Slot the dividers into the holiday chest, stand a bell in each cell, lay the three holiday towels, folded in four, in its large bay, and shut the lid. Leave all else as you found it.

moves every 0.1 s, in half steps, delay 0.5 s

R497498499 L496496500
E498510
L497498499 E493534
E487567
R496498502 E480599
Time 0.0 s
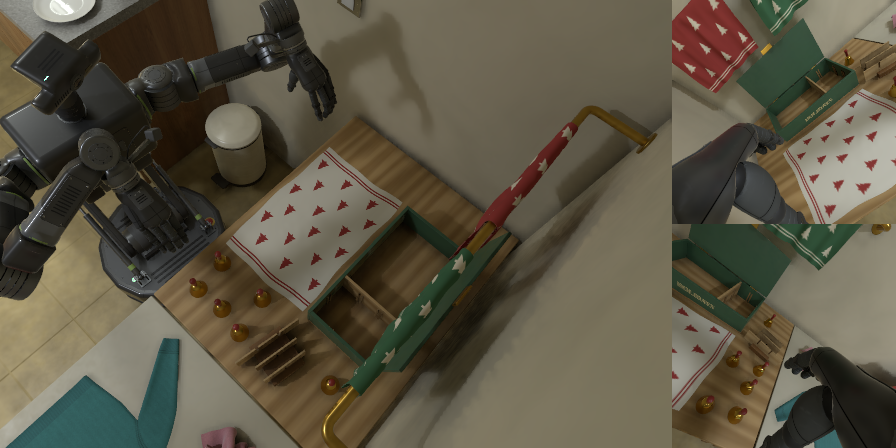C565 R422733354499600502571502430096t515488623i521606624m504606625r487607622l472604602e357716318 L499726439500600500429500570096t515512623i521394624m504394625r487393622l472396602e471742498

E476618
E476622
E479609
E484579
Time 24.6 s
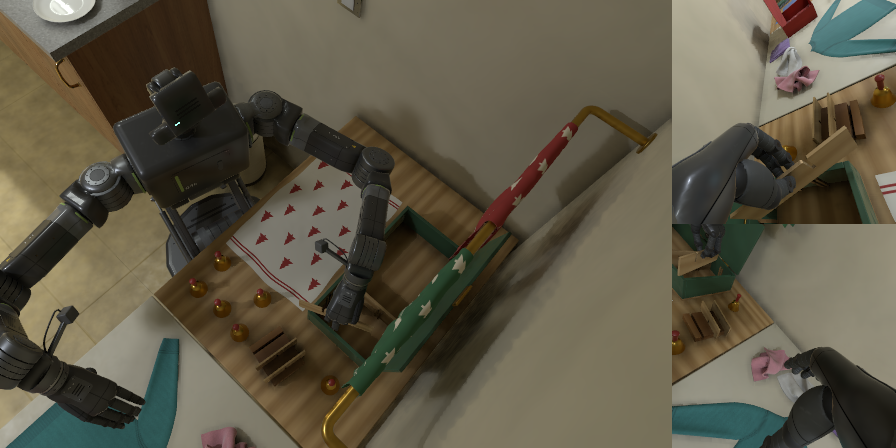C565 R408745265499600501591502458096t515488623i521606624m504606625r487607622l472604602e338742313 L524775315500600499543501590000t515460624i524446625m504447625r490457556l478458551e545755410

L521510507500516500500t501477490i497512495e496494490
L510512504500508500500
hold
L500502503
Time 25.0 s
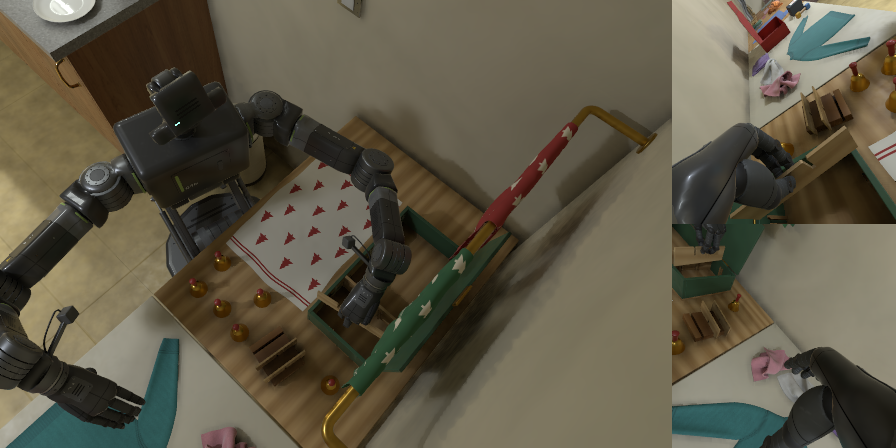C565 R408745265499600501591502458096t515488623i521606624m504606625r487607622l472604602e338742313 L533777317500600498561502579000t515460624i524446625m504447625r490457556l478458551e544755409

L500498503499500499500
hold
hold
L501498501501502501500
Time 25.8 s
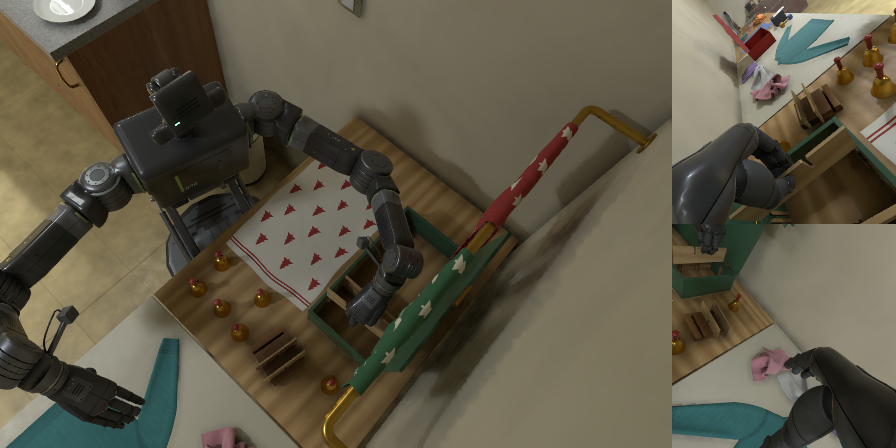C565 R407745265499600501591502458096t515488623i521606624m504606625r487607622l472604602e338742313 L536780317500600497568502574000t514460624i522445625m504447625r490457556l478458551e543755408

L499502504
L500508503
L500512503
L500510503
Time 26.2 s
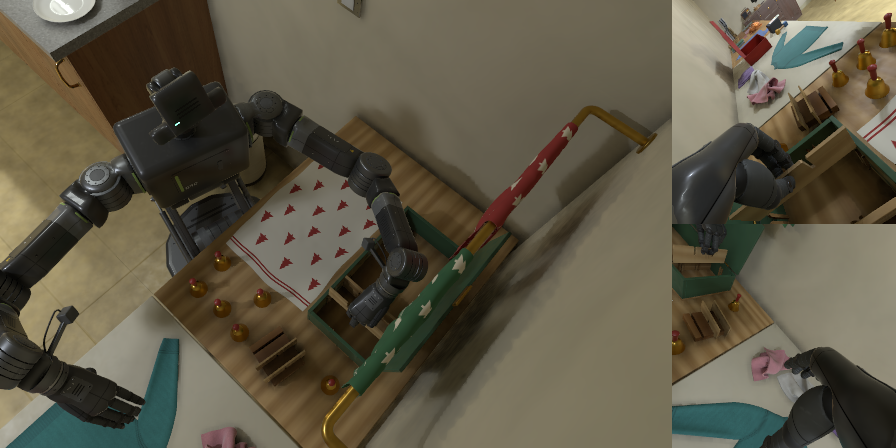C565 R408745265499600501591502458096t515488623i521606624m504606625r487607622l472604602e338742313 L537781317497600498572503570000t514460624i522445625m504447625r490457556l478458551e542755405

L500510503
L500510503
L500510503
L501508504
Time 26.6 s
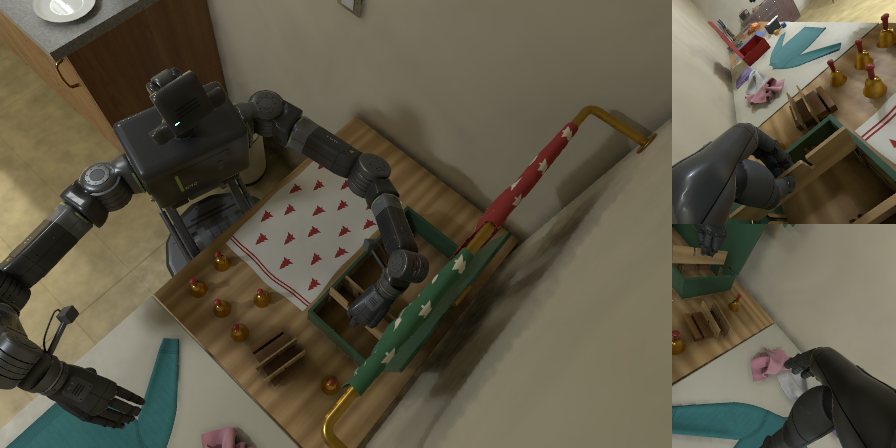C565 R408745265499600501591501458096t515488623i521606624m504606625r487607622l472604602e338742313 L537782317497600499572503570000t514460624i522445625m504447625r490457556l478458551e542756405

L501504504
L500500503
hold
hold
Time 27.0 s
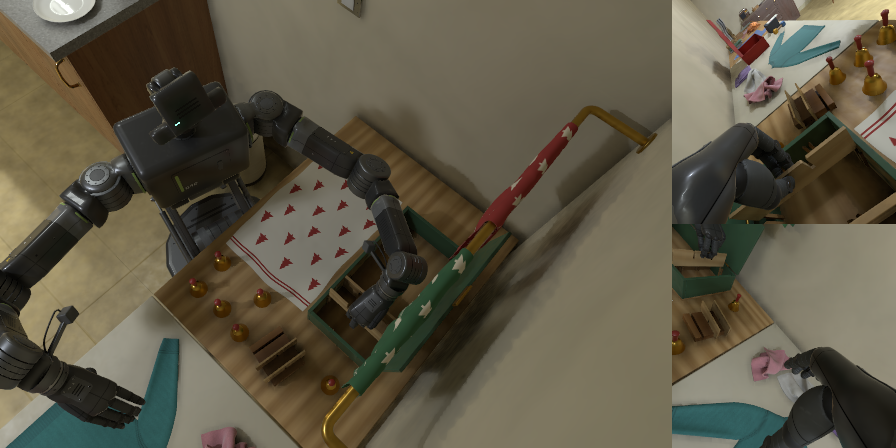C565 R407745265499600501591502458096t515488623i521606624m504606625r487607622l472604602e338742313 L537785317497600499572503570000t514460624i522445625m504447625r490457556l478458551e542757406

L500500503
L499504501
L499506501
L499508501
L500508503
L500508503
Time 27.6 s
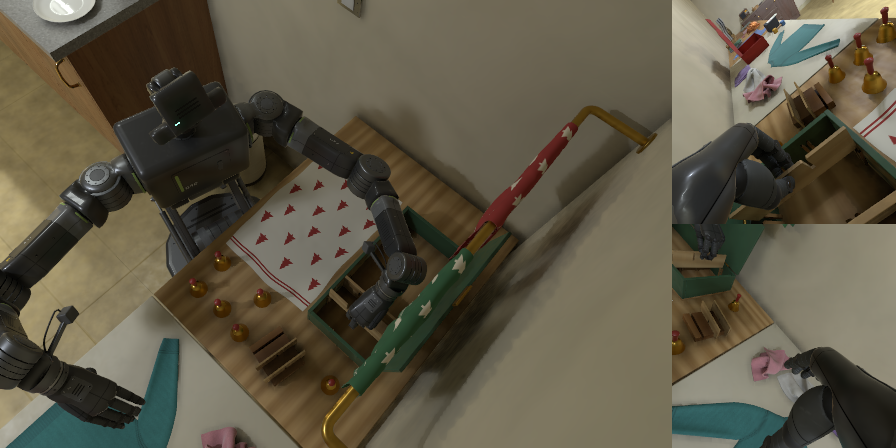C565 R407745265499600501591502458096t515488623i521606624m504606625r487607622l472604602e338742313 L537786317497600499572503570000t514460624i522445625m504447625r490457556l478458551e542758406

L500506503
L500508503
L500508503t499478490i498513494
L501510501
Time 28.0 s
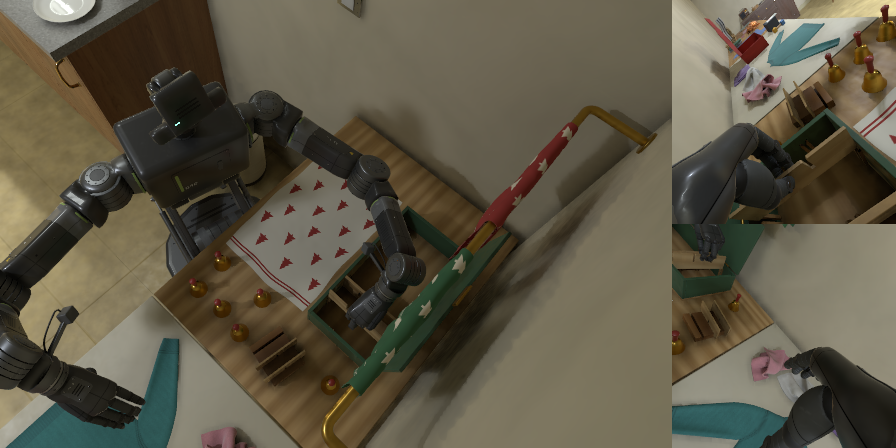C565 R407745265499600501591502458096t515488623i521606624m504606625r487607622l472604602e338742313 L537788317497600499572503570000t514460624i522445625m504447625r490457556l478458551e542759406

L501510501
L500510503
L500510503
L500510503
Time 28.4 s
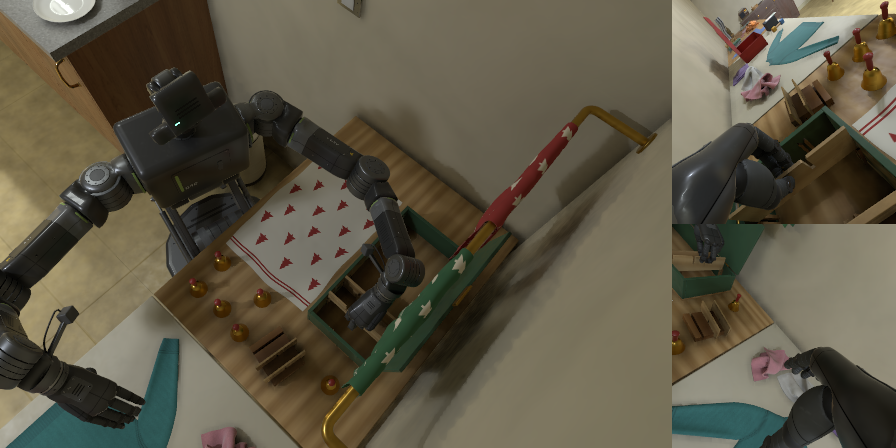C565 R407745265499600501591502458096t515488623i521606624m504606625r487607622l472604602e338742313 L536790317497600499572503570000t514460624i522445625m504447625r490457556l478458551e542760406

L500510503
L500510503
L500510503
L500510503
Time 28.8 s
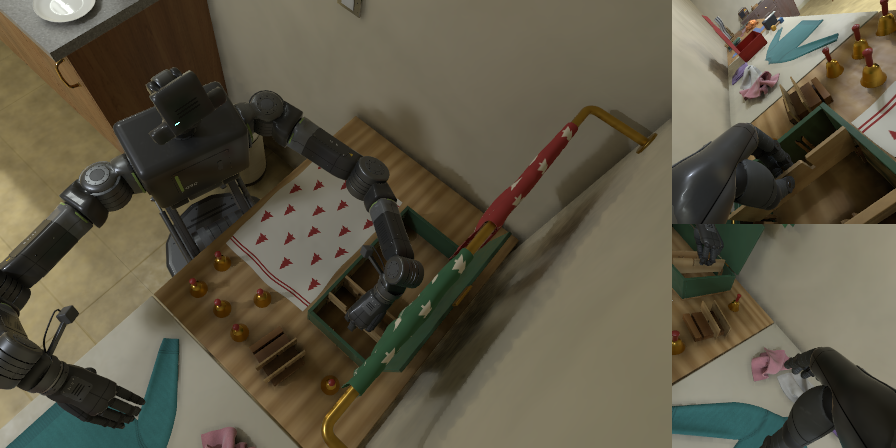C565 R407745265499600501591501458096t515488623i521606624m504606625r487607622l472604602e338742313 L537792317497600499572503570000t514460624i522445625m504447625r490457556l478458551e542761406

L500510503
L500510503
L500510503
L500508503
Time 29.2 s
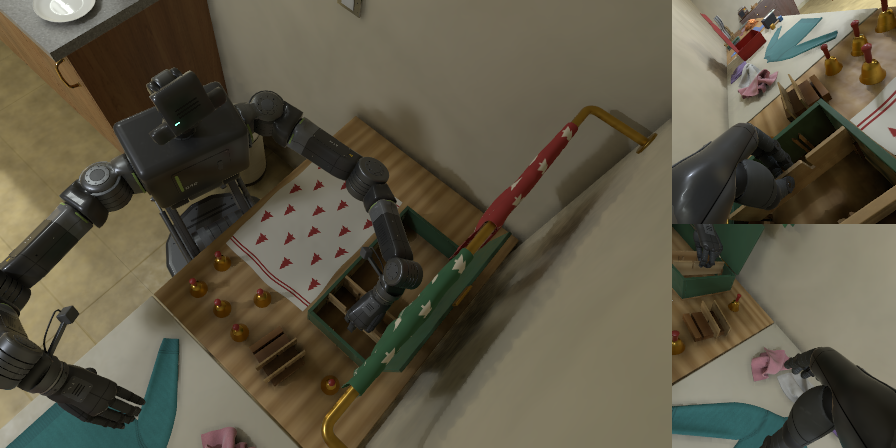C565 R408745265499600501591502458096t515488623i521606624m504606625r487607622l472604602e338742313 L537795317497600499572503570000t514460624i522445625m503447625r490457556l478458551e542762407

L500508503
L500508503
L500510503
L500510503
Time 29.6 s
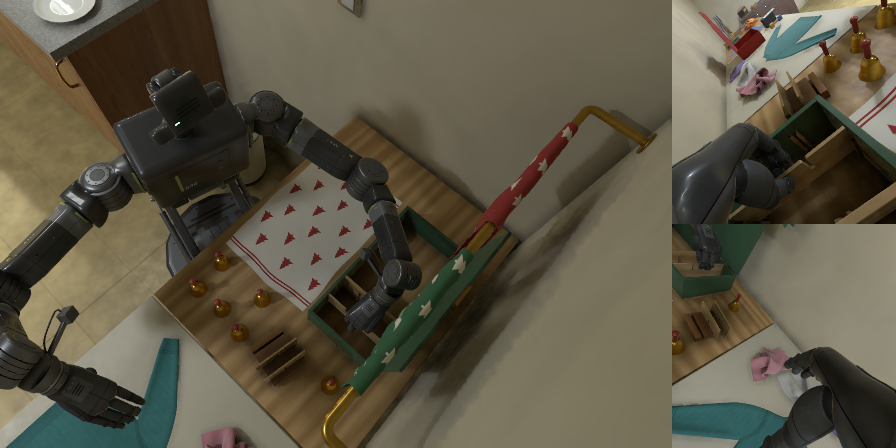C565 R408745265499600501591502458096t515488623i521606624m504606625r487607622l472604602e338742313 L537797317497600499572503570000t514460624i522445625m503447625r490457556l478458551e542764407

L500510503
L500510503
L500508503
L500508503
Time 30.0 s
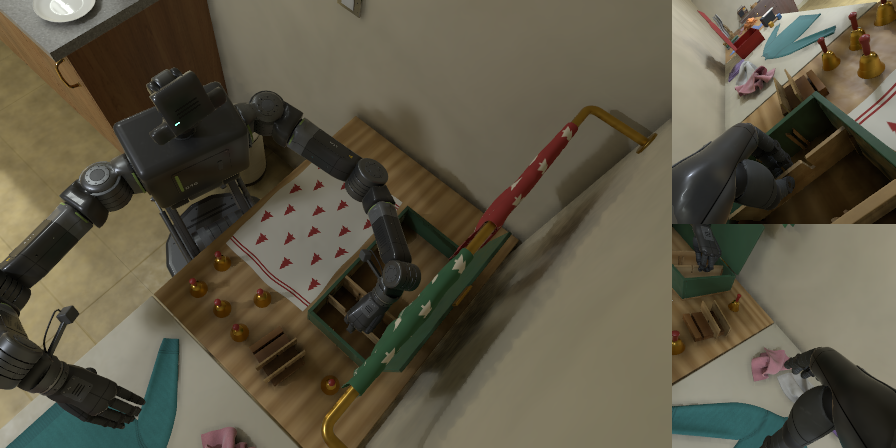C565 R408745265499600501591502458096t515488623i521606624m504606625r487607622l472604602e338742313 L537800317497600499572503570000t514460624i522445625m503447625r490457556l478458551e541765407

L501506501
L501506501t498478491m502512494
L500504503e500496500
L500508503
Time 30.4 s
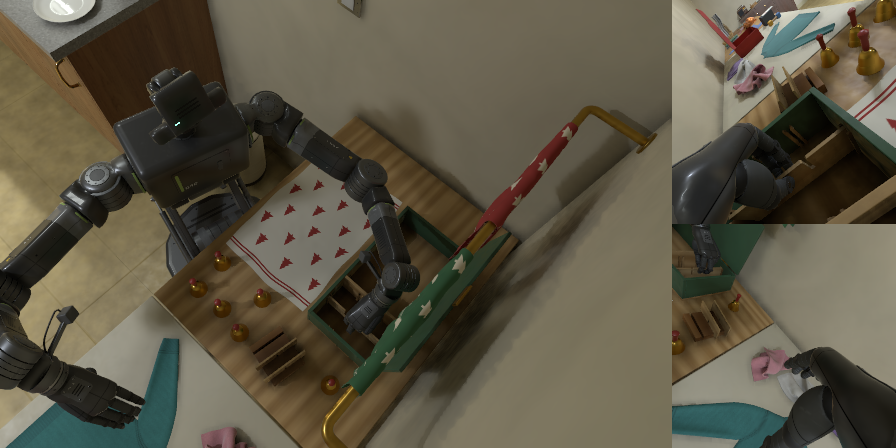C565 R407745265499600501591502458096t515488623i521606624m504606625r487607622l472604602e338742313 L537802317497600499572503570000t513460624i522445625m503447625r490457556l478458551e541766408

L500498503m498508496
hold
hold
Lt500477490m499510495
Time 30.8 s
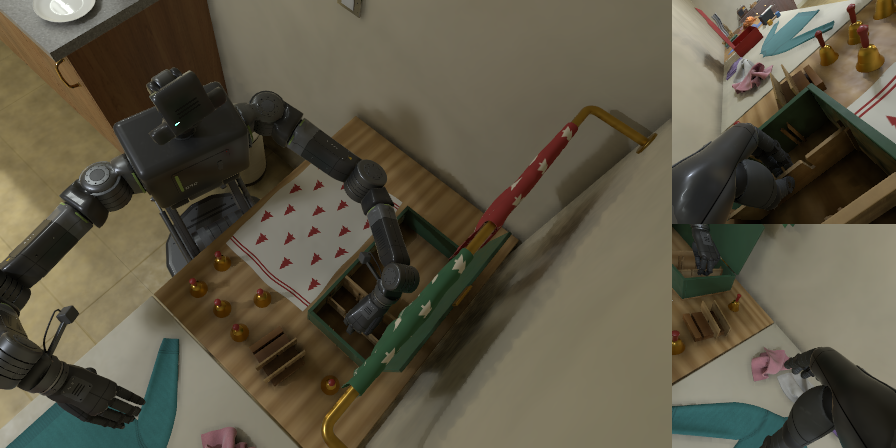C565 R407745265499600501591501458096t515488623i521606624m504606625r487607622l472604602e338742313 L537803317497600498572503570000t513461624i522446625m506447625r490457556l478458551e541766408

hold
hold
Lt500484494i499509497m500507497
Lt500495498i500503499m500502499
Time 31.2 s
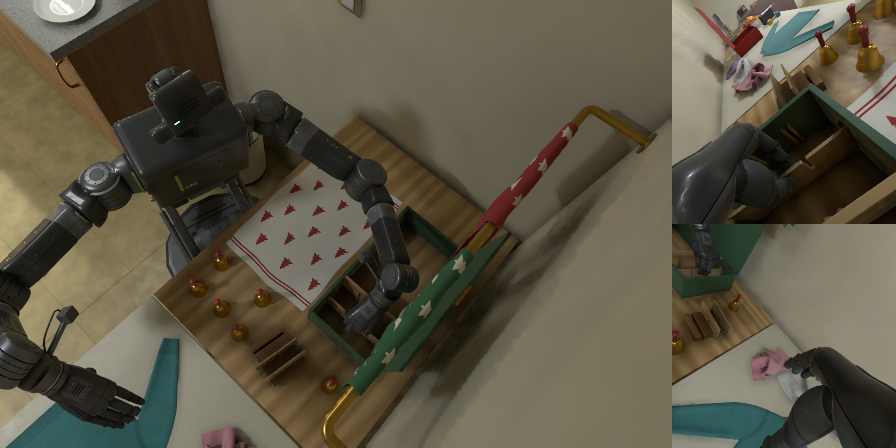C565 R408745265499600501591502458096t515488623i521606624m504606625r487607622l472604602e338742313 L537803317497600499572503570000t513461624i522446625m506447625r490457556l478458551e541766408

Lt500501500i500499500m500499500
Lt500501500i500499500m499499500
Lt499502500i500498500m499498500
Lt500502500i500498500m500498500
Lt500505500i500495500m500494500r500501502l500501501
Lt501504500i501495500r500502504l500502504
Lt502503500i501497500l501503504
Lm500498500r500501506l501501505
hold
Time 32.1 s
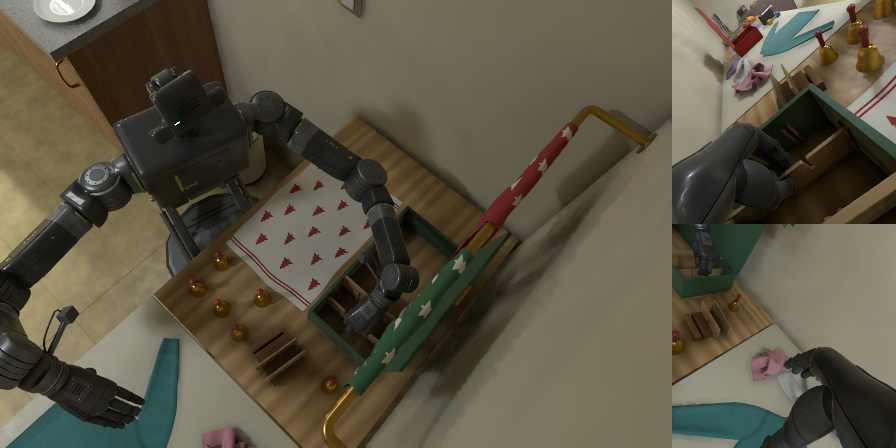C565 R408745265499600501591502458096t515488623i521606624m504606625r487607622l472604602e338742313 L537803317497600499572503570005t513464624i522443625m506444625r490457556l478458551e541766408

Lr500500504l500500503
Ll501501502
Li501499500r500500502l500500502
Lr500500502
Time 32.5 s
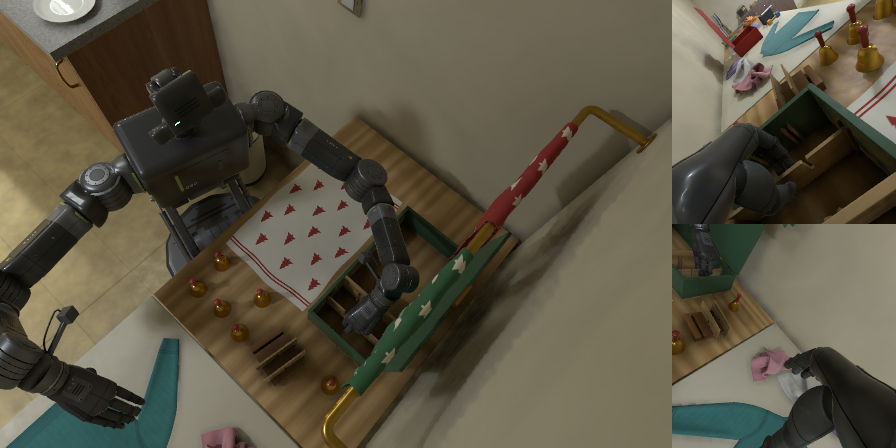C565 R407745265499600501591502458096t515488623i521606624m504606625r487607622l472604602e338742313 L537804317497600499572503570014t514468624i523439625m506439625r490459560l478461554e541766408

Ll500500501
L500484503
L500464503
L499438501499494499500
L496422499500486497500
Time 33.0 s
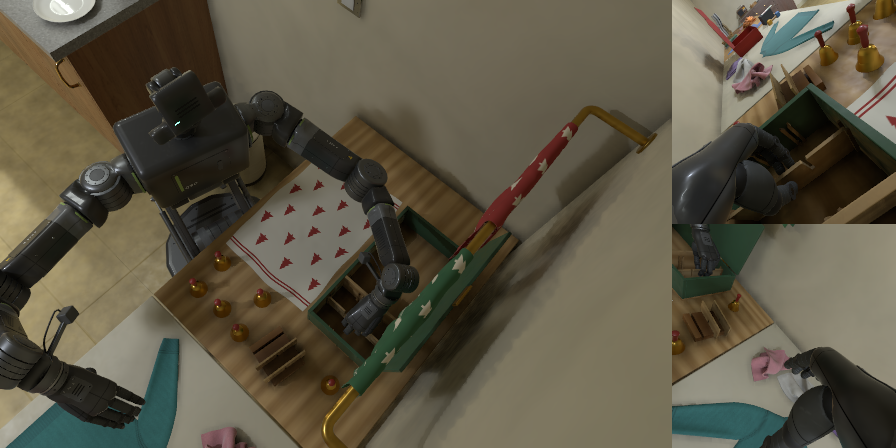C565 R407745265499600501591502458096t515488623i521606624m504606625r487607622l472604602e338742313 L537803317497600499572503570015t515468624i524438625m506438625r490459565l478461559e541766408

L489420494501480496500
L483436491503476497500
L473456487501472499500
L465474484500468500500
L458490482500468500500
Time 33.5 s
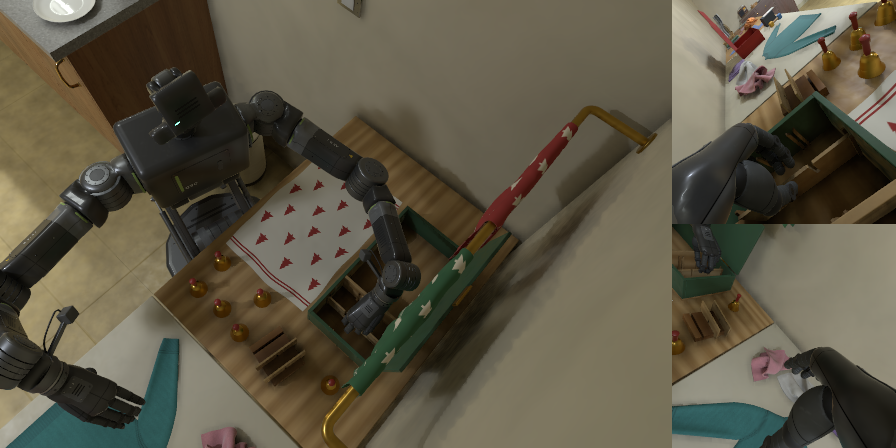C565 R408745265499600501591502458096t515488623i521606624m504606625r487607622l472604602e338742313 L537795317498600498570503572015t515468624i524438625m506438625r490459566l478461560e542761408

L454496481500468500500
L451498481500470500500
L452498482500470500500
L455498482499470501500
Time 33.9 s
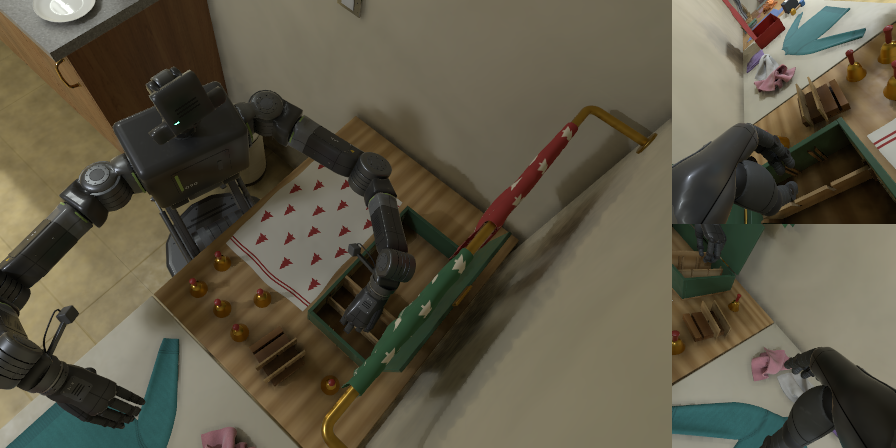C565 R407745265499600501591502458096t515488623i521606624m504606625r487607622l472604602e338742313 L532783314500600500555500583015t515468624i524438625m506438625r490459566l478461560e543757408

L455500482499468501500
L455500482500468500500
L454500481500468500500
L454500481500468500500
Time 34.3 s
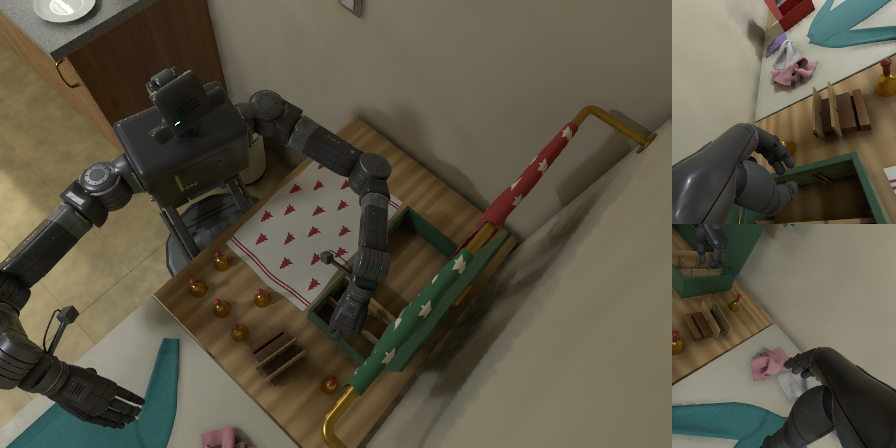C565 R407745265499600501591502458096t515488623i521606624m504606625r487607622l472604602e338742313 L523783310500600500535500594015t515468624i524438625m506438625r490459566l478461560e542757406

L454500481500470500500e481488469
L454498481500468500500
L455498482500468500500
L452500482500468500500
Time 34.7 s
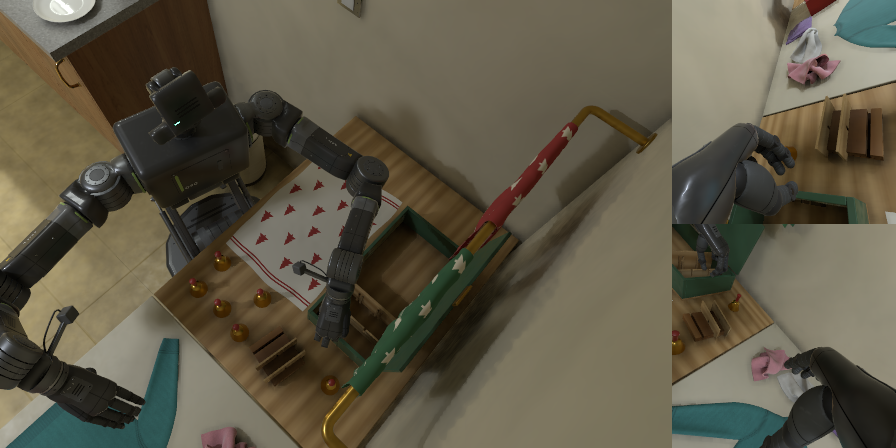C565 R408745265499600501591502458096t515488623i521606624m504606625r487607622l472604602e338742313 L513783306500600500513500599015t515468624i524438625m506438625r490459566l478461560e540757402

L454500481499470499500
L454506481499470499500
L454514481500470500500
L452524479499468501500
